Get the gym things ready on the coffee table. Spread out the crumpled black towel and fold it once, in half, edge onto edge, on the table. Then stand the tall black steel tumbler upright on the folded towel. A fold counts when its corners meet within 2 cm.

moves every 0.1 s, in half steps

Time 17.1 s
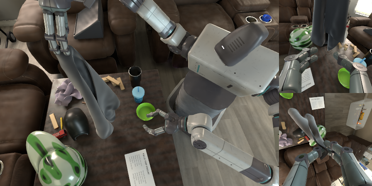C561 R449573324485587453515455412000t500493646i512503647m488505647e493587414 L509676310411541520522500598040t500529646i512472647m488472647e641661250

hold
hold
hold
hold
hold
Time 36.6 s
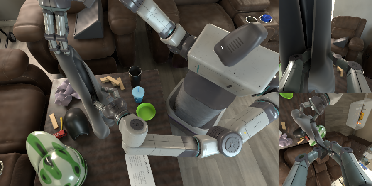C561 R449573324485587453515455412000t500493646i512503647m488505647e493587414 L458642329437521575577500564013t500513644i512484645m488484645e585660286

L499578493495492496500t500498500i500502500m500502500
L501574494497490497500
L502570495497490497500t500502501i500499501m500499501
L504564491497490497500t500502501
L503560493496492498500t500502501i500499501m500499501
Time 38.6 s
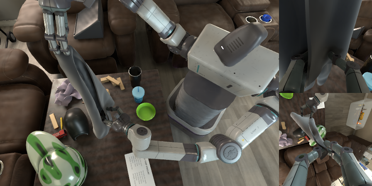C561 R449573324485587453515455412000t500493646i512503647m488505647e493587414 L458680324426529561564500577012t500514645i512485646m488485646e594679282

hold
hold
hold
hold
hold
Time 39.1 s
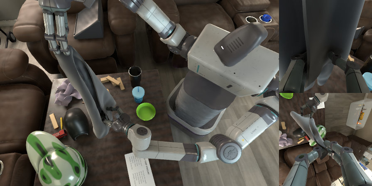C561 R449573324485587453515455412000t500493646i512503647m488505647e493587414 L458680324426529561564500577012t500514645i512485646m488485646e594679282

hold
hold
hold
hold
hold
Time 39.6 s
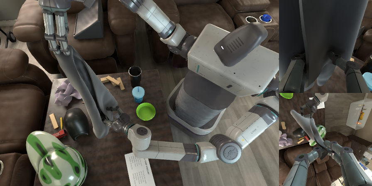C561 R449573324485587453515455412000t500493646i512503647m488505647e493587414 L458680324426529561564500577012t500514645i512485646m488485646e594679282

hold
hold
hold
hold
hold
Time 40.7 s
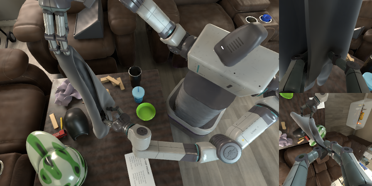C561 R449573324485587453515455412000t500493646i512503647m488505647e493587414 L458680324426529561564500577012t500514645i512485646m488485646e594679282

L520502480t500501500i500499500m500499500
L524502475t500504500i500497500m500497500
L524502480t500507500i500495500m500495500
L516500488
Lt500504500
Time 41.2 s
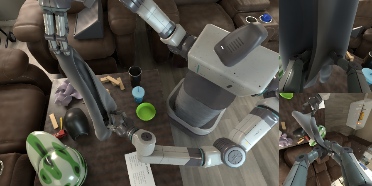C561 R449573324485587453515455412000t500493646i512503647m488505647e493587414 L462682319426529561564500577021t500519645i512482646m488481646e598681278

L502496501
hold
hold
hold
hold
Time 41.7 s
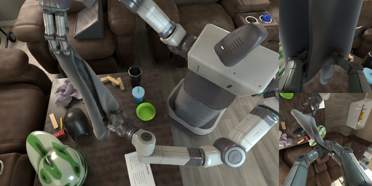C561 R449573324485587453515455412000t500493646i512503647m488505647e493587414 L462682319426529561564500577024t500521645i512480646m488480646e598681278

hold
hold
hold
hold
hold
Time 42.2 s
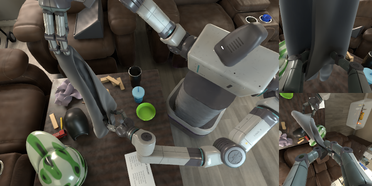C561 R449573324485587453515455412000t500493646i512503647m488505647e493587414 L462682319426529561564500577024t500521645i512480646m488480646e598681278

hold
hold
hold
hold
hold
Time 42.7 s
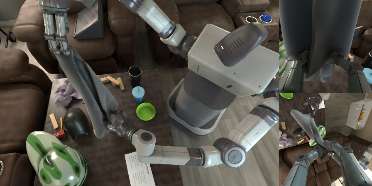C561 R449573324485587453515455412000t500493646i512503647m488505647e493587414 L462682319426529561564500577024t500521645i512480646m488480646e598681278

hold
hold
hold
hold
hold
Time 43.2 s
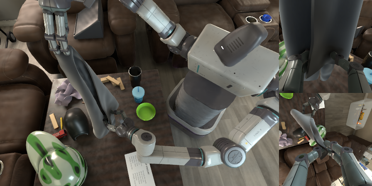C561 R449573324485587453515455412000t500493646i512503647m488505647e493587414 L462682319426529561564500577024t500521645i512480646m488480646e598681278

hold
hold
hold
hold
hold
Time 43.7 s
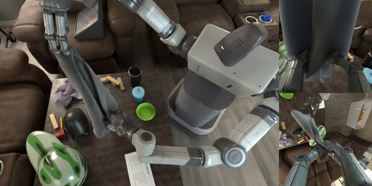C561 R449573324485587453515455412000t500493646i512503647m488505647e493587414 L462682319426529561564500577024t500521645i512480646m488480646e598681278

hold
hold
hold
hold
hold
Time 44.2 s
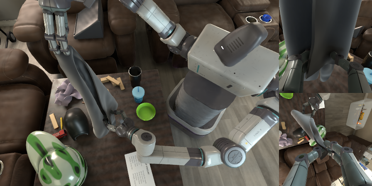C561 R449573324485587453515455412000t500493646i512503647m488505647e493587414 L462682319426529561564500577024t500521645i512480646m488480646e598681278

hold
hold
hold
hold
L511496485
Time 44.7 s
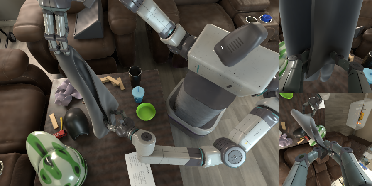C561 R449573324485587453515455412000t500493646i512503647m488505647e493587414 L462682319426529561564500577024t500521645i512480646m488480646e598681278

L520494469
L522494464
L521494468
L513496480
hold
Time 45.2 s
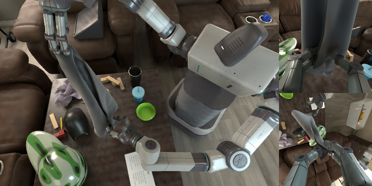C561 R449573324485587453515455412000t500493646i512503647m488505647e493587414 L466681311426529561564500577024t500521645i512480646m488480646e602681275

hold
hold
hold
hold
hold
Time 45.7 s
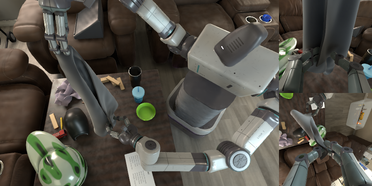C561 R449573324485587453515455412000t500493646i512503647m488505647e493587414 L466682311426529561564500577024t500521645i512480646m488480646e602681275

hold
hold
hold
hold
hold
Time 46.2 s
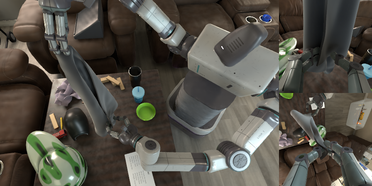C561 R449573324485587453515455412000t500493646i512503647m488505647e493587414 L466682311426529561564500577024t500521645i512480646m488480646e602681275

hold
hold
hold
hold
hold
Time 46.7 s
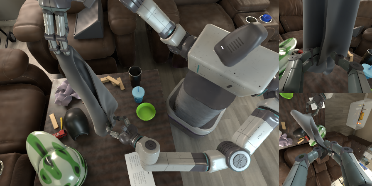C561 R449573324485587453515455412000t500493646i512503647m488505647e493587414 L466682311426529561564500577024t500521645i512480646m488480646e602681275

Lt500495500i500504500m500504500
hold
Li500504500m500504500
Lt500495500i500504500m500504500
Lt500495500i500504500m500504500
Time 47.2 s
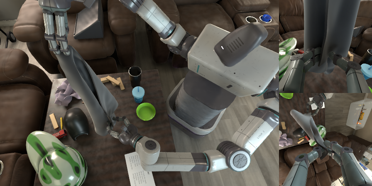C561 R449573324485587453515455412000t500493646i512503647m488505647e493587414 L466682311426529561564500577014t500516645i512485646m488484646e602681275

Lt500495500i500504500m500504500
Lt500495500i500504500m500504500
Lt500495500i500504500m500504500
Lt500495500i500504500m500504500
Lt500495500i500504500m500504500
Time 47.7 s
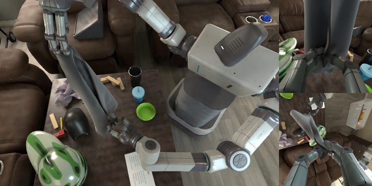C561 R449573324485587453515455412000t500493646i512503647m488505647e493587414 L466682311426529561564500577001t500508645i512490646m488490646e602681275

Lt500495500i500505500m500505500
Lt500494500i500505500m500505500
Lt500496499i500506499m500506499
Lt500498499i500508499m500507499
Li500506498m500507499
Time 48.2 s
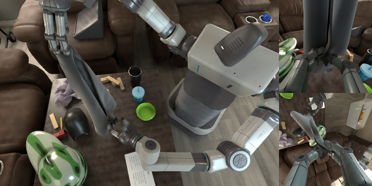C561 R449573324485587453515455412000t500493646i512503647m488505647e493587414 L466682311426529561564500577000t500508647i512492648m488493648e602681275

Lt500495498i500504498m500503499
Lt500481491i500513494m500511494
Lt500471483i500521489m500520489
Lt500465477i500527485m500525485
hold
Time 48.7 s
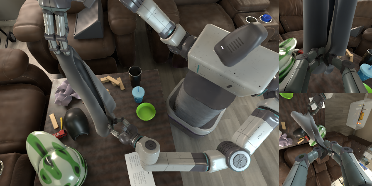C561 R449573324485587453515455412000t500493646i512503647m488505647e493587414 L466682311426529561564500577000t500505646i512492647m488497646e602681275

Lt500468478
hold
hold
hold
hold
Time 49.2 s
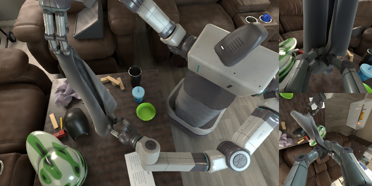C561 R449573324485587453515455412000t500493646i512503647m488505647e493587414 L466682311426529561564500577000t500505646i512492647m488497646e602681275

hold
hold
hold
hold
hold
R500496500499500502500 L539482491496490494500
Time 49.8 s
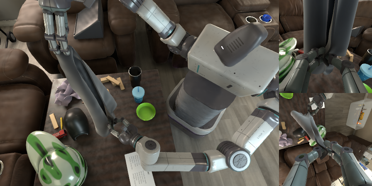C561 R449573324485587453515455412000t500493646i512503647m488505647e493587414 L467682312426530561563500577000t500505646i512492647m488497646e602681275

R496496498 L573466482493482486500e568458425
R497494497499500502500 L589458476491478485500e579436419
R495494498499500502500 L587460481492478483500
R489496500498500504500 L586458483490478483500
R492498499 L582456488491480481500
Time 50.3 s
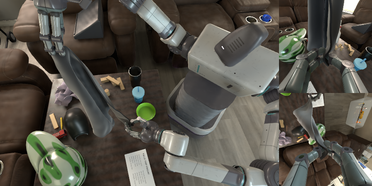C561 R446573323483586452516455412000t500493646i512503647m488505647e493587413 L489672305421545541546499589000t500505646i512492647m488498646e623664255

R493498497499500502500 L579448493494482478500
R493496497497500503500 L578442501496482474500
R495496498 L572438510495484472500
R494496499498500504500 L566432518495488472500m500521488
R493496497 L562428523498490471500
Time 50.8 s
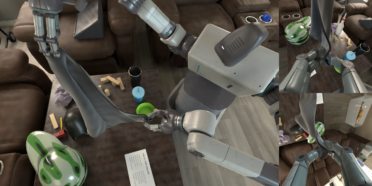C561 R443573322481585451517453413000t500493646i512503647m488505647e492588412 L509657307429565527531494595000t500505646i512492647m488498645e633639251

R493496497498500504500 L560430522498490469500
R493496497 L561428525498490469500
R493496497498502504500 L560426526498488469500
R495496498498502504500 L559430526498490471500e492432523
R495500498 L559432526498490471500
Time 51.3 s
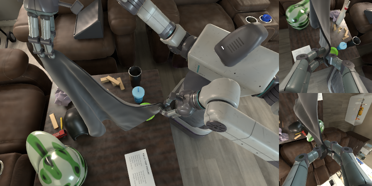C561 R440573321478584450517453413000t500493646i512503647m488505647e492588411 L523640313445581520519489597000t500505646i512492647m488499645e633620255

R493508497501500503500 L555432528499490467500
R491518496504500502500 L549434532500490465500
R488532497509500500500 L539444535503490464500
R489544495512500497500 L532450536503490464500
R490552493515500496500 L525456537504490465500
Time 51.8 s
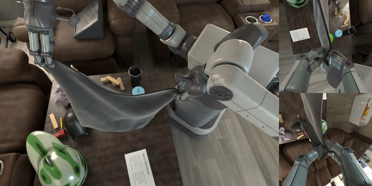C561 R436582320479587456516459410000t500493646i512503647m488505647e491590410 L536624322475595517504483599000t500505646i512492647m488499645e625605265

R489558495518498495500 L518460538504490465500
R489562495518498495500 L516466538506492466500
R487568494518500495500 L517470536505492467500
R489566495518500493500 L512482527503492473500
R492564494518500493500 L511492520503494479500
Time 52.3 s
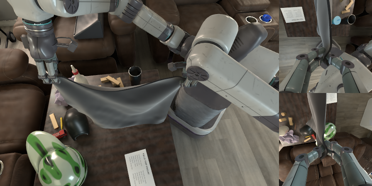C561 R432599319484594470515472405000t500493646i512503647m488505647e487594406 L540617331500598520492480598000t500505646i512492647m488499645e614599276

R493560495516500494500 L509502510501496487500
R495558496513500495500 L507508505501498492500
R497554497513500495500 L503514503501498494500
R496552498514500493500 L504516502500498496500e497506497
R496552498514500493500e488524468 L504516500499498497500
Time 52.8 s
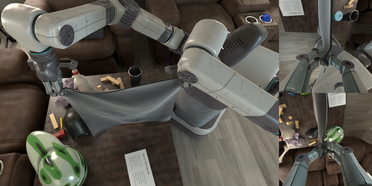C561 R430617318491598484514485402000t500493646i512503647m488505647e485598402 L541621332508597521487480597000t500505646i512492647m488499645e612600277

R499548497511500494500 L503514499501498498500
R501528498 L503510499
R500508500503500499500
hold
R505494502
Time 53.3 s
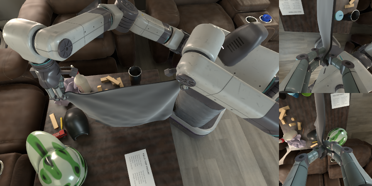C561 R429623317493599488513489402000t500493646i512503647m488505647e483601400 L541623332508597521486480597000t500505646i512492647m488499645e612601276

hold
hold
hold
L502498501
hold
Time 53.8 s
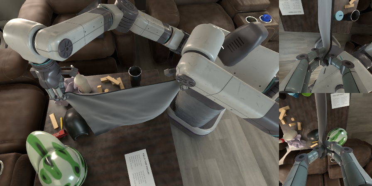C561 R429623317493599488513489401000t500493646i512503647m488505647e483601400 L541623332508597521486480597000t500505646i512492647m488499645e612601276

hold
hold
hold
hold
hold
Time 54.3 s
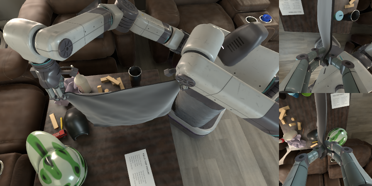C561 R429623317493599488513489402000t500493646i512503647m488505647e483601400 L541623332508597521486480597000t500505646i512492647m488499645e612601276

hold
hold
hold
hold
hold
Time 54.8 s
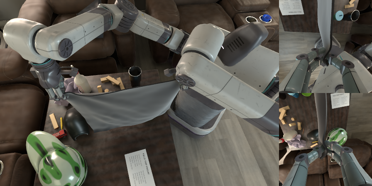C561 R429623317493599488513489402000t500493646i512503647m488505647e483601400 L541623332508597521486480597000t500505646i512492647m488499645e612601276

hold
hold
hold
hold
hold
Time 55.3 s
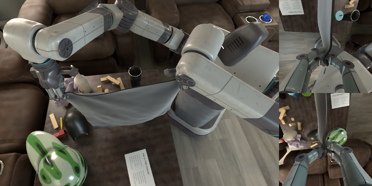C561 R429623317493599488513489402000t500493646i512503647m488505647e483601400 L541623332508597521486480597000t500505646i512492647m488499645e612601276

hold
hold
hold
hold
hold
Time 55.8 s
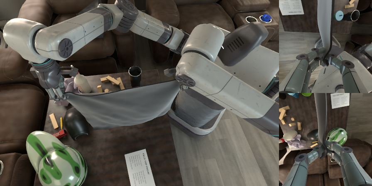C561 R429623317493599488513489402000t500493646i512503647m488505647e483601400 L541623332508597521486480597000t500505646i512492647m488499645e612601276

hold
hold
hold
hold
hold
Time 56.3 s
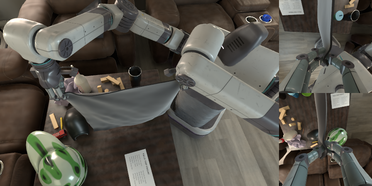C561 R429623317493599488513489402000t500493646i512503647m488505647e483601400 L541623332508597521486480597000t500505646i512492647m488499645e612601276

hold
hold
hold
hold
hold
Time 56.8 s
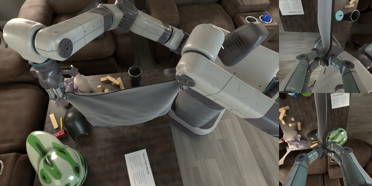C561 R429623317493599488513489402000t500493646i512503647m488505647e483601400 L541623332508597521486480597000t500505646i512492647m488499645e612601276

hold
R504540486497500503500 L506542485496500500500
R506580472492500503500 L510582472492500503500
R503574464490500502500 L510572463492500503500
R504540460488500503500 L511538459492500503500
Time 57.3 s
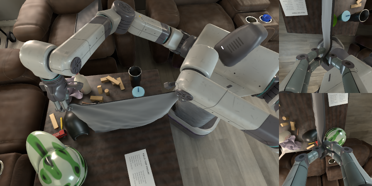C561 R429637311491598483513484402000t500493646i512503647m488505647e480605403 L542637325507598516487485598000t500505646i512492647m488499645e615606270

R511514461488500503500 L513516460492500503500
R511510459489498504500 L514512458492500503500
R509510454489498504500 L511512455492500503500e522504485
R510514452490500502500 L508512451490500502500
R509512454490500502500 L510510452490500502500
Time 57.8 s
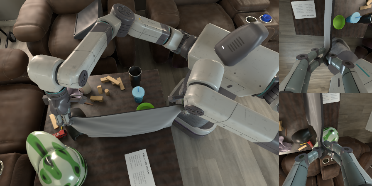C561 R431641298489596473514475404000t500493646i512503647m488505647e480606400 L544641313504600509487492599000t500505646i512492647m488499645e622607266

R508510456488500503500 L509510454492500503500
R508508456488500503500 L509510454492500503500
R510510456489500504500 L510512456492500503500
R511512455489500504500 L511512455492500503500
R510512456488498501500 L510510456492500503500
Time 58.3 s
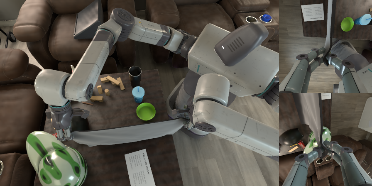C561 R433645285486592464515466407000t500493646i512503647m488505647e480608395 L546645300501600502487498599000t500505646i512492647m488499645e628609262

R507504475493498501500 L507506475
hold
L502496501
hold
hold
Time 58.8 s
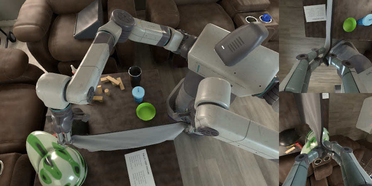C561 R433645283486591462516464408000t500493646i512503647m488505647e480609394 L546646298501600500487500599000t500505646i512492647m488499645e629609261

hold
hold
hold
hold
hold
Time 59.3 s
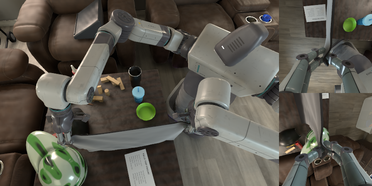C561 R433645283486591462516464408000t500493646i512503647m488505647e480609394 L546646298501600500487500599000t500505646i512492647m488499645e629609261

R502496501
hold
hold
hold
hold
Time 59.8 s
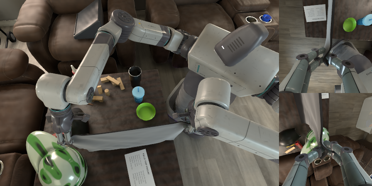C561 R433645283486591462516464408000t500493646i512503647m488505647e480609394 L546646298501600500487500599000t500505646i512492647m488499645e629609261

hold
hold
hold
hold
hold
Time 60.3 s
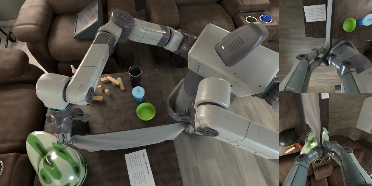C561 R433645283486591462516464408000t500493646i512503647m488505647e480609394 L546646298501600500487500599000t500505646i512492647m488499645e629609261

hold
hold
hold
hold
hold
hold
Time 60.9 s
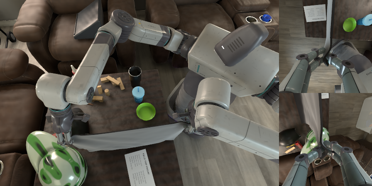C561 R433645283486591462516464408000t500493646i512503647m488505647e480609394 L546646298501600500487500599000t500505646i512492647m488499645e629609261

hold
R510524472489500500500 L510524472494500499500
R518552444478500499500 L519552443492500499500e526522481
R520570430476500500500 L523568427492500499500
R520566430474500500500i500476486 L520566428489500500500
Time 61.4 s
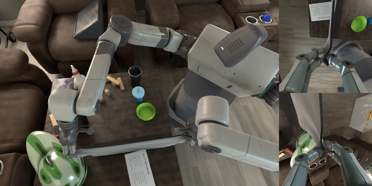C561 R436657271487585450516452414000t500493646i512503646m488505647e478614392 L549658285502600495487505599000t500505646i512492647m488499645e635613258

R519562436470498498500 L519562436489500500500
R517566442469498497500 L517564440489500500500
R513572445467498496500 L515568441487500499500
R511574446463498495500 L512572442486500498500e511524490
R509574449461496494500 L512572448487500499500e508524491
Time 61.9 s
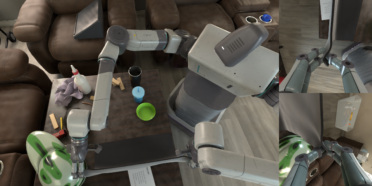C561 R439677254491567427514428432000t500493646i512503646m488505647e474625390 L552677268503599484487517598000t500505646i512492647m488499645e641620253

R509572454461496494500 L510570452487500499500e508524491
R509576454461498494500 L510572452487500499500
R508572458463498495500 L508570456486500498500
R507576479478496495500 L508574477484500497500
R502574505496496494500 L501572507481500498500
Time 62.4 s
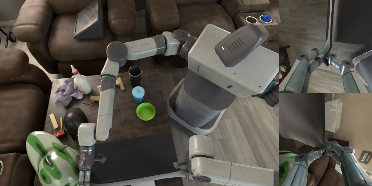C561 R441698244497546411512412454000t500493646i512503646m488505647e472642385 L554698258505596471488529595000t500505646i512492647m488499645e642626251

R498552534515498496500 L497556536481500498500
R496534555529498498500 L495540557483500499500
R493520560536498498500 L494530563485500500500
R495528561538498497500 L494532565486500498500e435500520
R495532561539498500500 L492536564486500498500e429506523
